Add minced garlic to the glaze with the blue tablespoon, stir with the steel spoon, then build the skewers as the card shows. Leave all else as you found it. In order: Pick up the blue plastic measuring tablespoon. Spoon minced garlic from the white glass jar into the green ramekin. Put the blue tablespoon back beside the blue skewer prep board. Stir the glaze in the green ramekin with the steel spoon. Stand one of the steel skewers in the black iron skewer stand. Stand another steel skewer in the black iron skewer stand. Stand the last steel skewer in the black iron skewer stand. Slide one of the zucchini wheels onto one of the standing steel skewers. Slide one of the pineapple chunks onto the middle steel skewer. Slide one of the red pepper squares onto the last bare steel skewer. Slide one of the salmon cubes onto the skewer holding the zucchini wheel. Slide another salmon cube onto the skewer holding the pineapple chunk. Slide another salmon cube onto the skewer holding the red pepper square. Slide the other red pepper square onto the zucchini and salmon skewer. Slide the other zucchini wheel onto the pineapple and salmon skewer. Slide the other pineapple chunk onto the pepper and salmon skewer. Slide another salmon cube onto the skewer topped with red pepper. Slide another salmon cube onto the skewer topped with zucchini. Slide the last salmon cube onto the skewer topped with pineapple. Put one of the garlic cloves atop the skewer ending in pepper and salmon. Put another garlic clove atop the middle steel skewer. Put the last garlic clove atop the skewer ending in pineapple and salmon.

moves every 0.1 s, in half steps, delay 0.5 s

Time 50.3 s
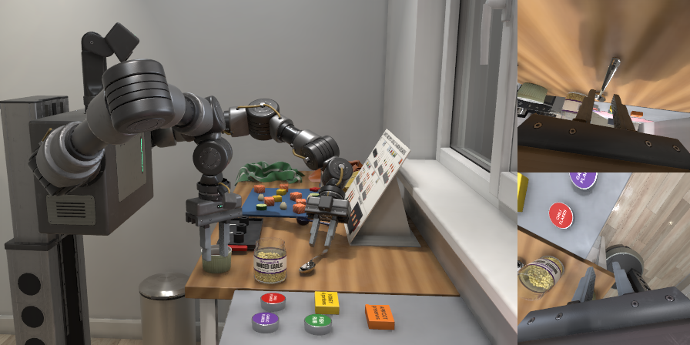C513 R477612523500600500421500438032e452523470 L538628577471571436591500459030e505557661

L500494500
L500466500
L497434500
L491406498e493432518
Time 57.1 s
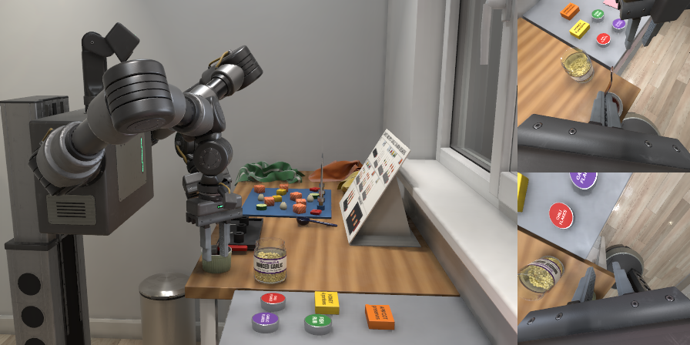C513 R477612523500600500421500438032e452523470 L477604562533578448407518468001e488516636

L530500504
L530498514
L520498520
L506500521
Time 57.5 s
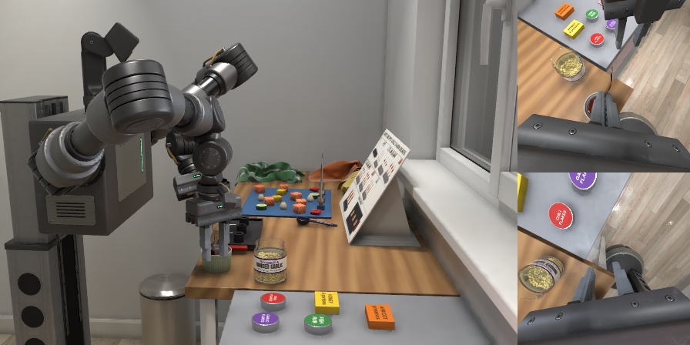C513 R477612523500600500421500438032e452523470 L473604558534579448407519468001e485515631

L489500517
L477500509
L470500498
L472500487e484494469
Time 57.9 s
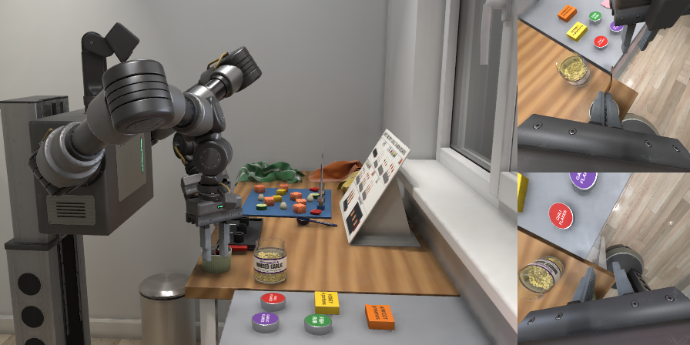C513 R477612523500600500421500438032e452523470 L478604559534578448407519468002e488517636

L480498480e487502468
L492498478
L508500484
L522500492
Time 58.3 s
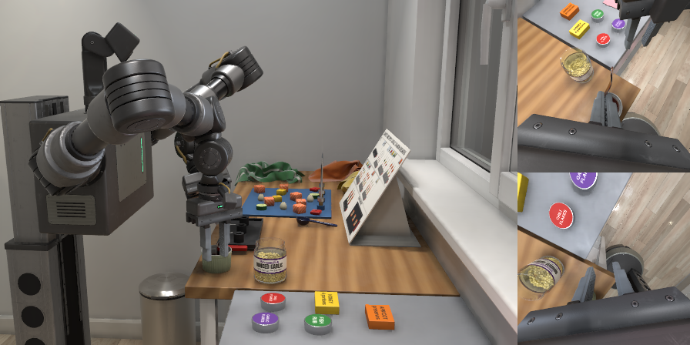C513 R477612523500600500421500438032e452523470 L477604562533578448407518468001e488516636

L530500504
L530500514
L520500520
L506498521
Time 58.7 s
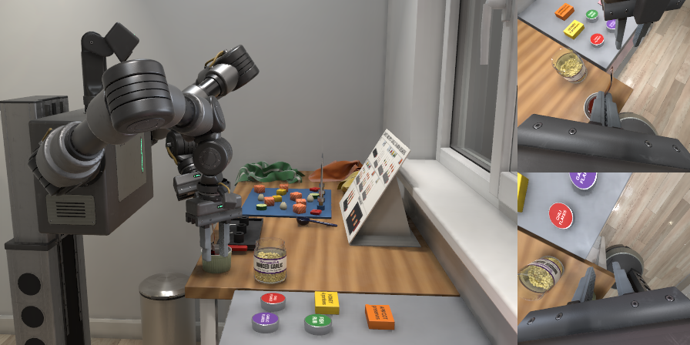C513 R477612523500600500421500438032e452523470 L473604558534579448407519468001e486517631

L490498518
L483498511
hold
hold
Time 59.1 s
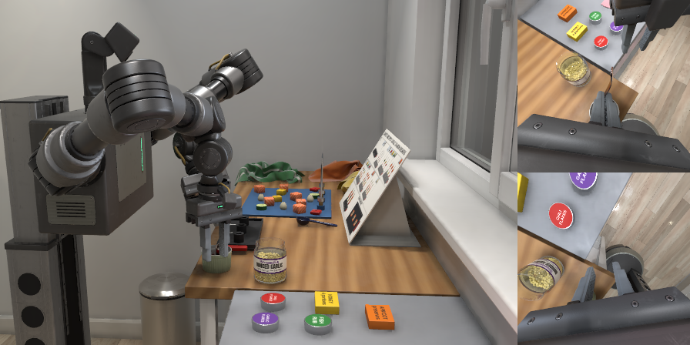C513 R477612523500600500421500438032e452523470 L478604559533578448407519468001e489519636

hold
hold
hold
L499500502
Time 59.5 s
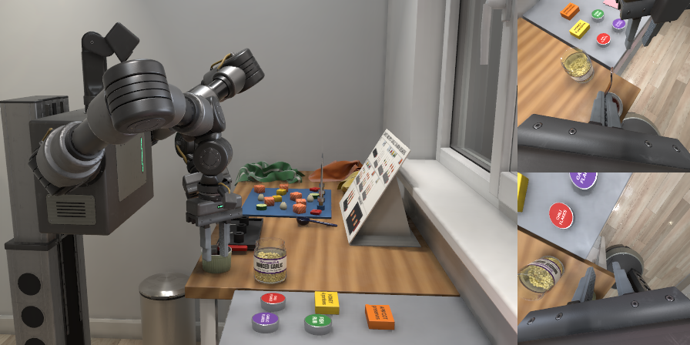C513 R477612523500600500421500438032e452523470 L477604562533578448407519468001e489518637

hold
hold
L493500496
L478500492
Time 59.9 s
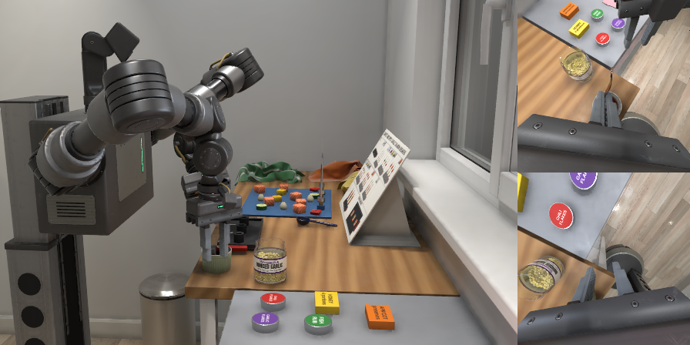C513 R477612523500600500421500438032e452523470 L477604562533578448407519468002e489518637

L473498485
L480498478
L497500479
L513500485
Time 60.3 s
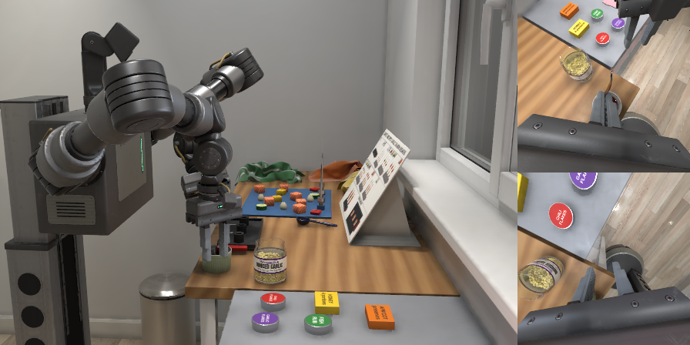C513 R477612523500600500421500438032e452523470 L477604562533578448407519468002e489518636

L525500495
L530500507
L526500516
L517498520
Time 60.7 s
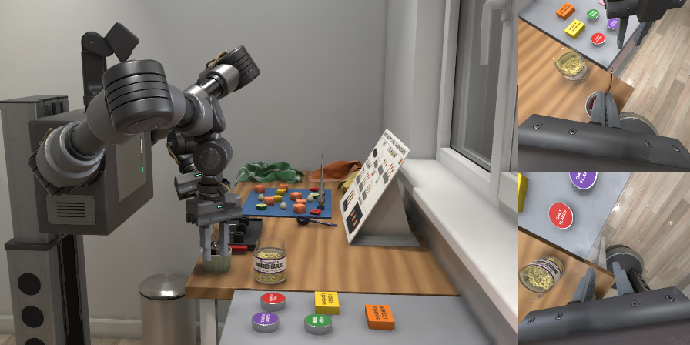C513 R477612523500600500421500438032e452523471 L472604558534578448407519468001e486517631

L502500520
L489500517
L476500506
L468498494
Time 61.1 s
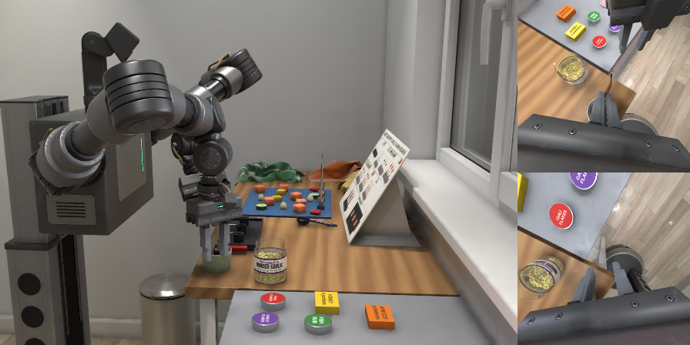C513 R477612523500600500421500438032e452523470 L477604558533579448407518468002e489519635

L470498486e474482465
L481500479
L498500480
L513500485
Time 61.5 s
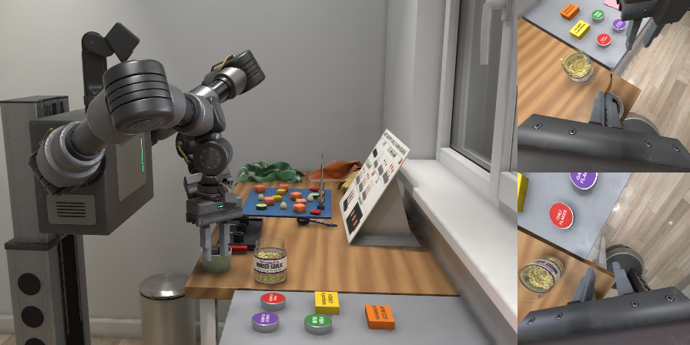C513 R477612523500600500421500438032e452523470 L477604562533578448407518468002e489518636

L524500496
L530500507
L527498515
L517498520
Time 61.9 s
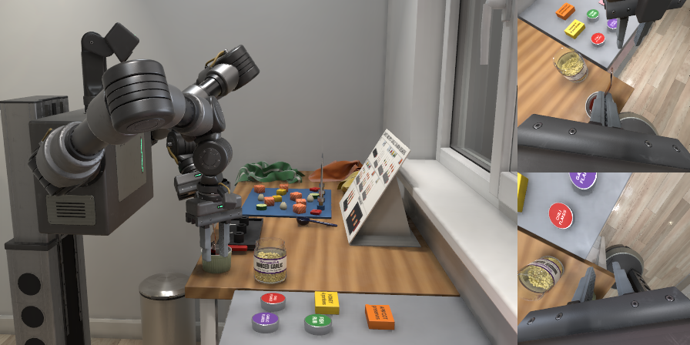C513 R477612523500600500421500438032e452523470 L472604558534578448407519468002e486516631

L502500520
L489500517
L476500506
L468498494
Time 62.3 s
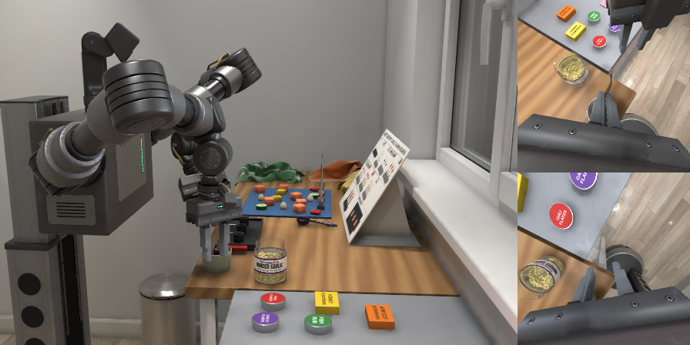C513 R477612523500600500421500438032e452523470 L477604558533579448407519468002e489519635

L470500486
L480500480
L497500479
L513500485
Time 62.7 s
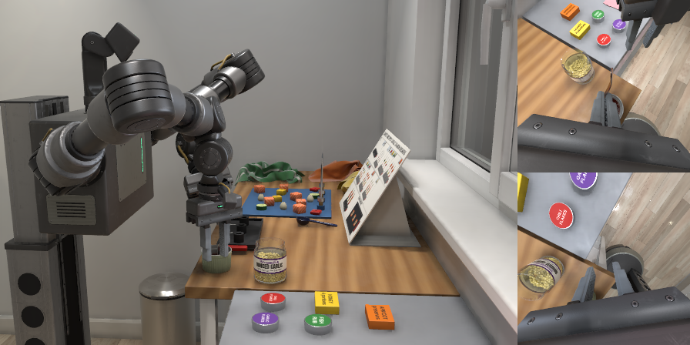C513 R477612523500600500421500438032e452523470 L477604562533578448407518468002e489518636

L525500495
L530500507
L528498516
L519498521
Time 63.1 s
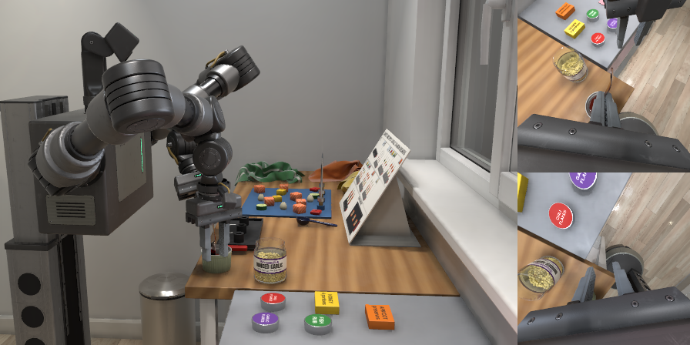C513 R477612523500600500421500438032e452523470 L472604559534578448407519468002e486517631

L502500520
L486500517
L474500507e481480482
L470498496e475478471
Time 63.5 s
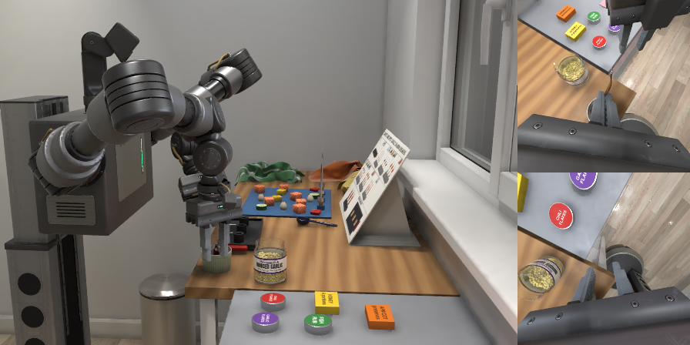C513 R477612523500600500421500438032e452523470 L477604558533579448407519468002e489519635

L473500485e479486466
L481500479e483494470
L497498479e494504482
L513500485
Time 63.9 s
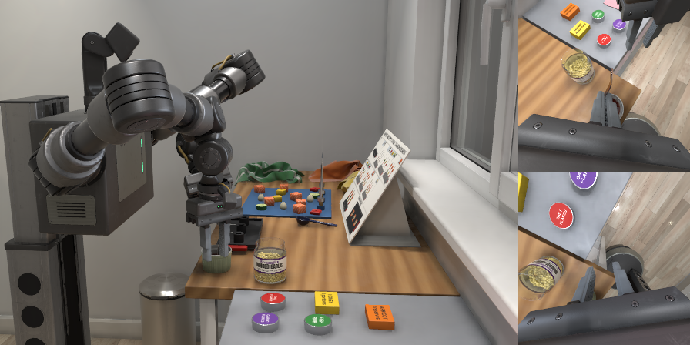C513 R477612523500600500421500438032e452523470 L477604562533578448407518468002e488517636

L525500495
L530500507
L526498516
L516500521
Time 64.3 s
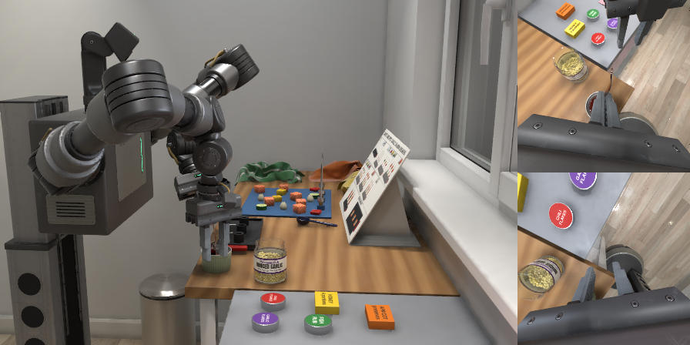C513 R477612523500600500421500438032e452523470 L472604559534578448407519468002e485516630

L501498514
L482496500
L478496492
L487498494
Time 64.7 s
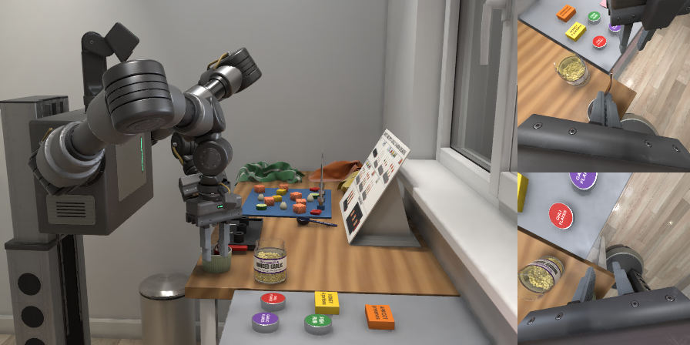C513 R477612523500600500421500438032e452523470 L477604558533579448407519468002e489518635

hold
hold
hold
hold
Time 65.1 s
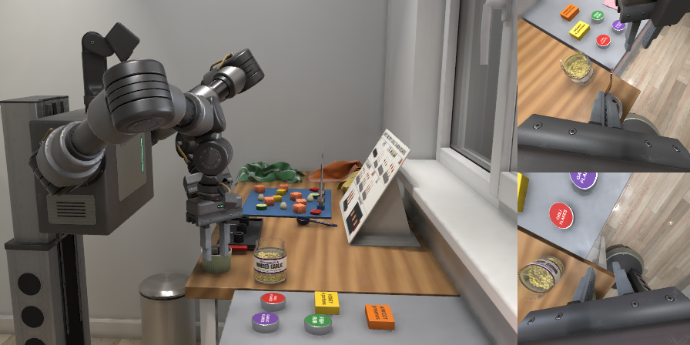C513 R477612523500600500421500438032e452523470 L477604560533578448407518468002e488517635

hold
hold
hold
hold
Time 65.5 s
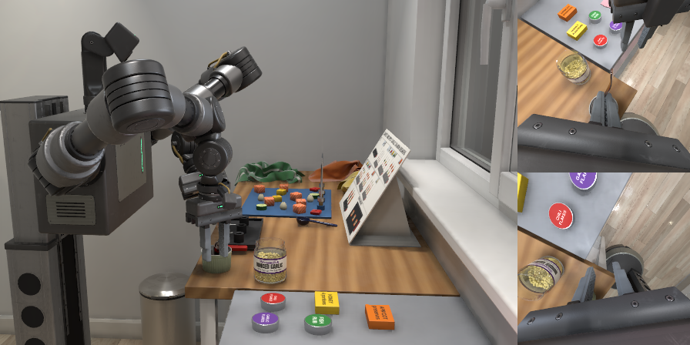C513 R477612523500600500421500438032e452523470 L476604560533578448407519468002e488517634

hold
hold
hold
hold
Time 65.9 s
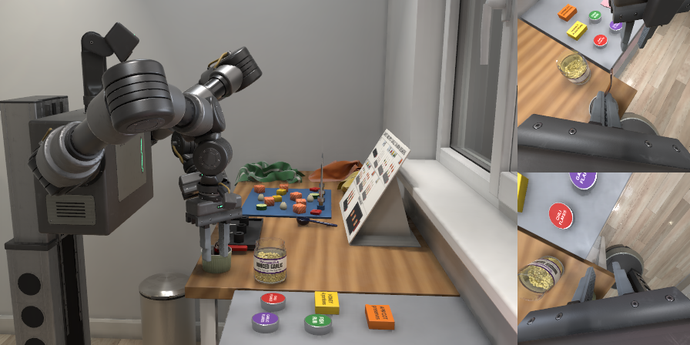C513 R477612523500600500421500438032e452523470 L476604559533578448407519468002e488517634

hold
hold
hold
hold
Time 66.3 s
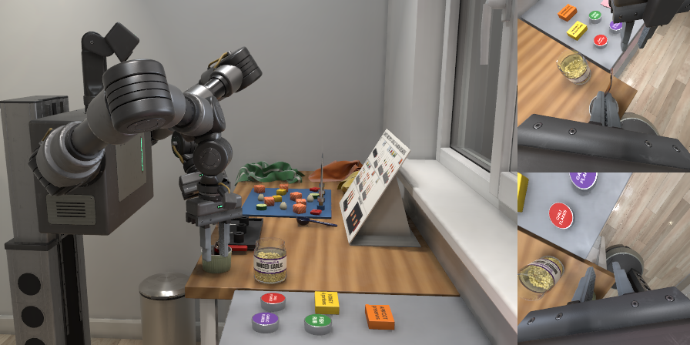C513 R477612523500600500421500438032e452523470 L476604559533578448407519468002e488517634

hold
hold
hold
hold
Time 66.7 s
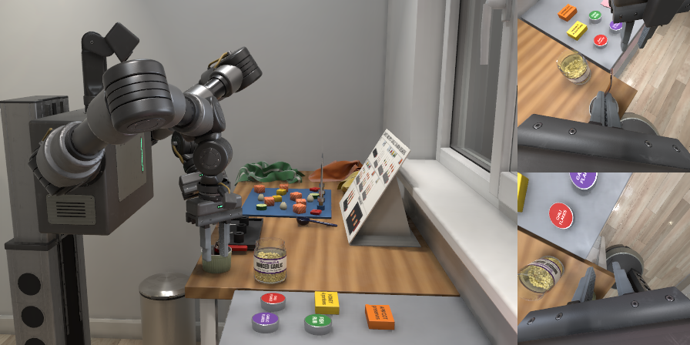C513 R477612523500600500421500438032e452523470 L476604559533578448407519468002e488517634

hold
hold
hold
hold
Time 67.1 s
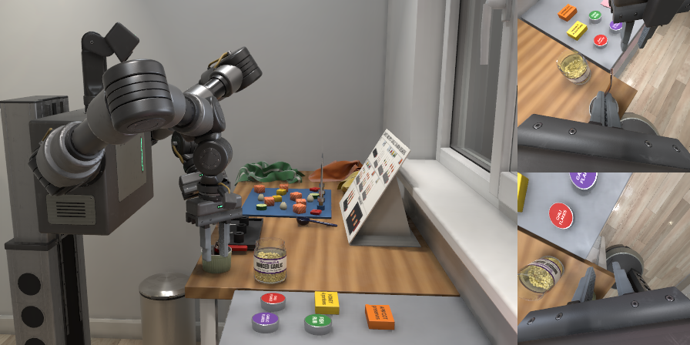C513 R477612523500600500421500438032e452523470 L476604559533578448407519468002e488517634

hold
hold
hold
hold
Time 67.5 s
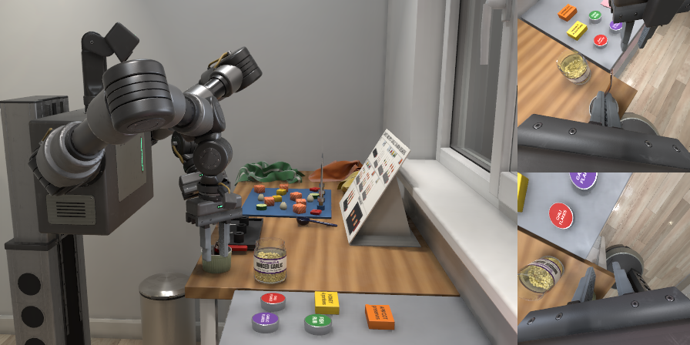C513 R477612523500600500421500438032e452523470 L476604559533578448407519468002e488517634

hold
hold
hold
hold
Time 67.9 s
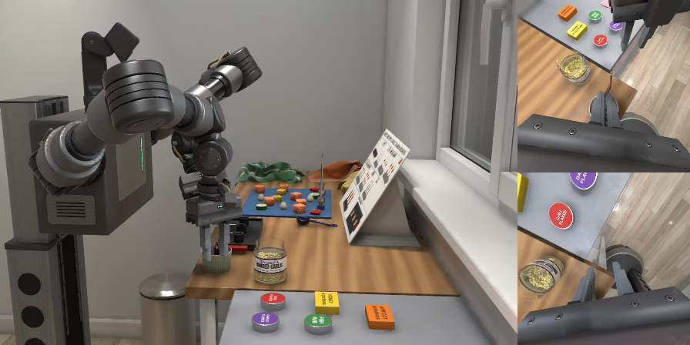C513 R477612523500600500421500438032e452523470 L476604559533578448407519468002e488517634

hold
hold
hold
hold
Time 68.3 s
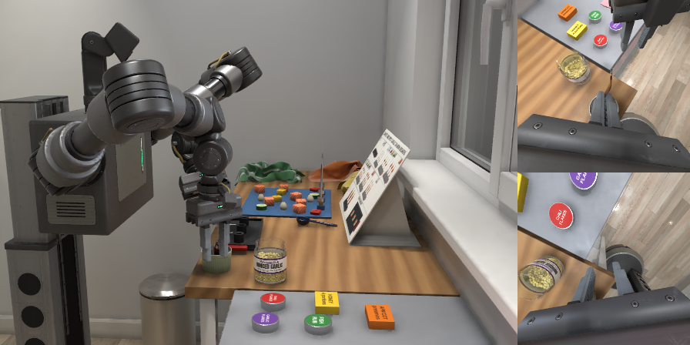C513 R477612523500600500421500438032e452523470 L476604559533578448407519468002e488517634

hold
hold
hold
hold
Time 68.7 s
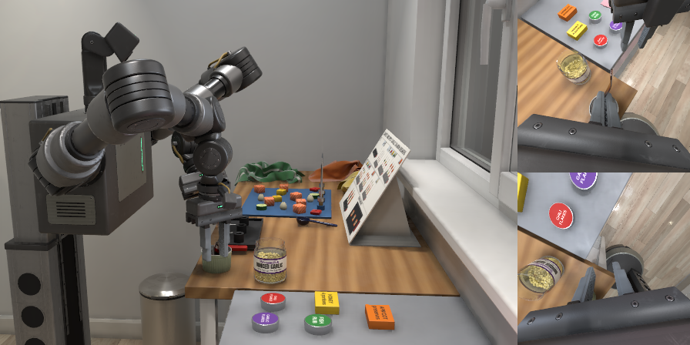C513 R477612523500600500421500438032e452523470 L476604559533578448407519468002e488517634

hold
hold
hold
hold
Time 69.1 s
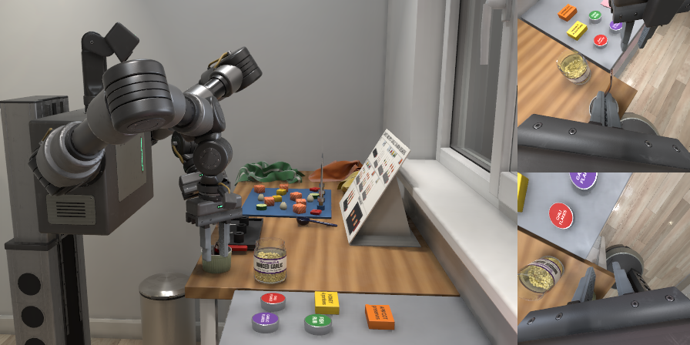C513 R477612523500600500421500438032e452523470 L476604559533578448407519468002e488517634

hold
hold
hold
hold
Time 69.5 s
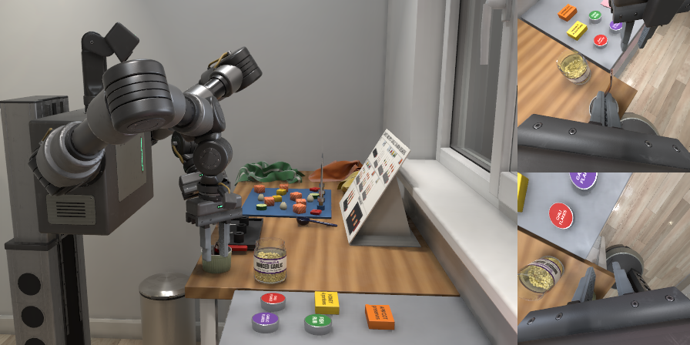C513 R477612523500600500421500438032e452523470 L476604559533578448407519468002e488517634

hold
hold
hold
hold
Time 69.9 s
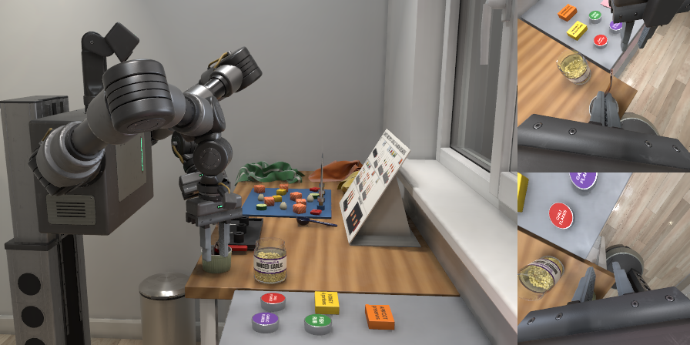C513 R477612523500600500421500438032e452523470 L476604559533578448407519468002e488517634

hold
hold
hold
hold
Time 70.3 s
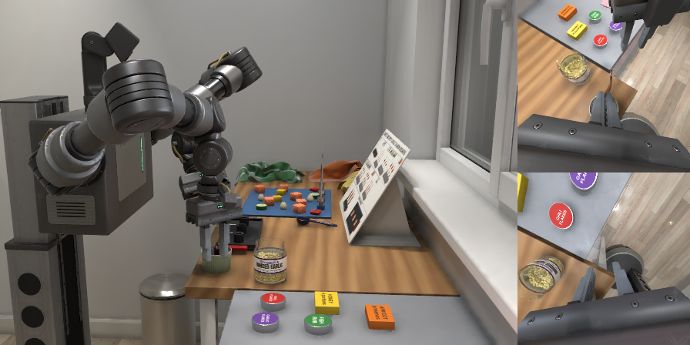C513 R477612523500600500421500438032e452523470 L476604559533578448407519468002e488517634

hold
hold
hold
hold
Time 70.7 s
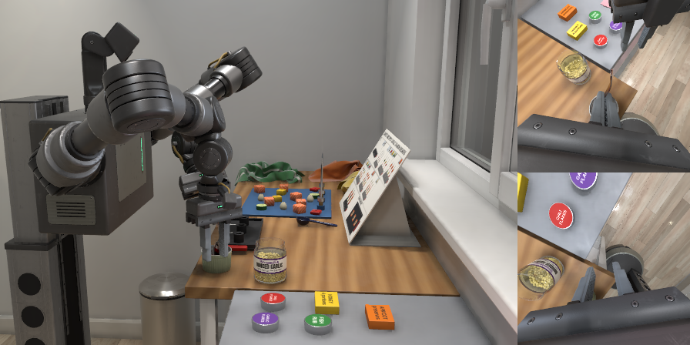C513 R477612523500600500421500438032e452523470 L476604559533578448407519468002e488517634

hold
hold
hold
hold
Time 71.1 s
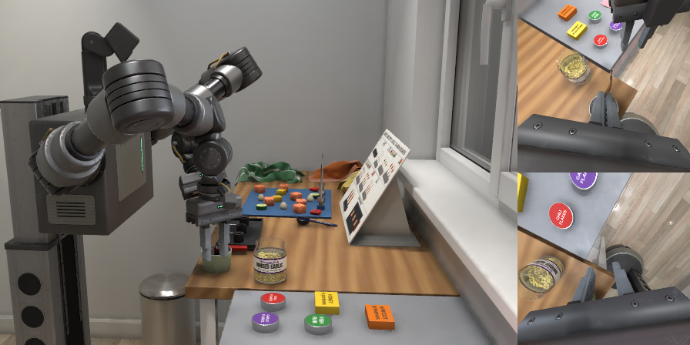C513 R477612523500600500421500438032e452523470 L476604559533578448407519468002e488517634

hold
hold
hold
hold
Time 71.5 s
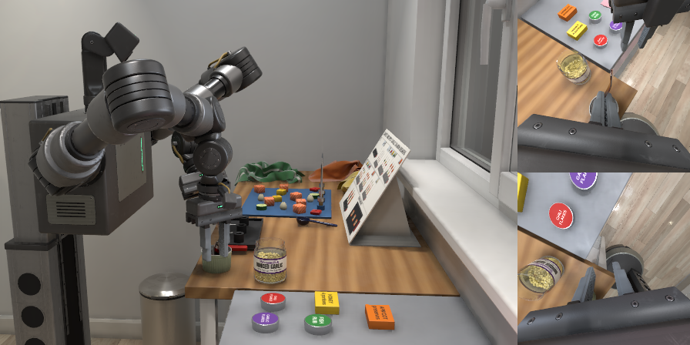C513 R477612523500600500421500438032e452523470 L476604559533578448407519468002e488517634

hold
hold
hold
hold
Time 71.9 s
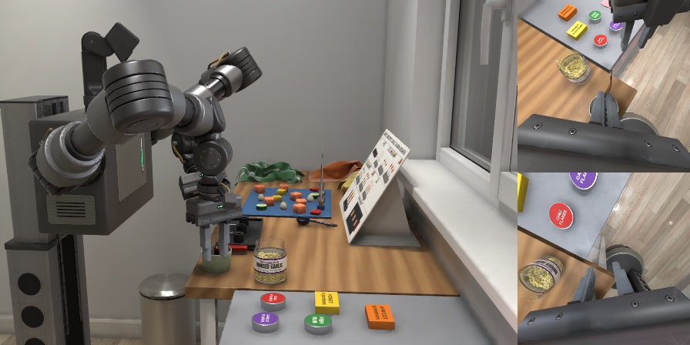C513 R477612523500600500421500438032e452523470 L476604559533578448407519468002e488517634

hold
hold
hold
hold
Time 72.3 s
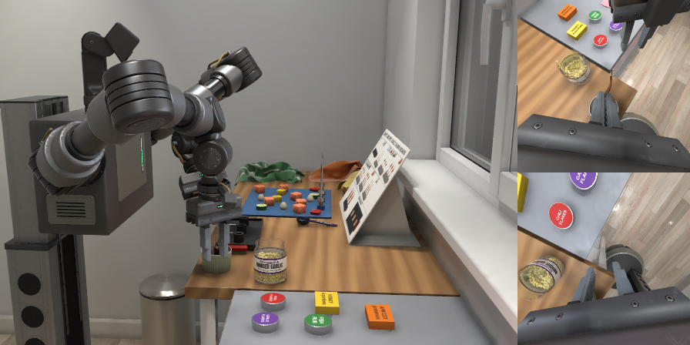C513 R477612523500600500421500438032e452523470 L476604559533578448407519468002e488517634

hold
hold
hold
hold
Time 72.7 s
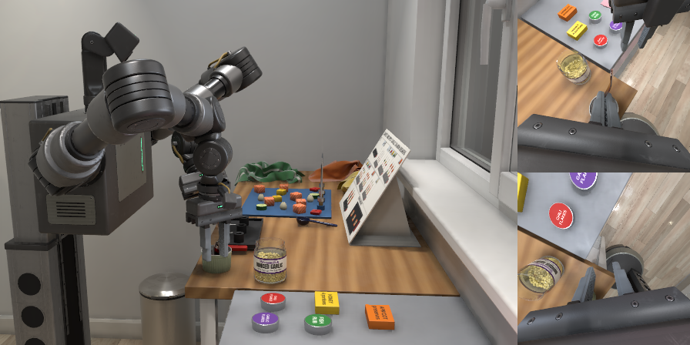C513 R477612523500600500421500438032e452523470 L476604559533578448407519468002e488517634

hold
hold
hold
hold
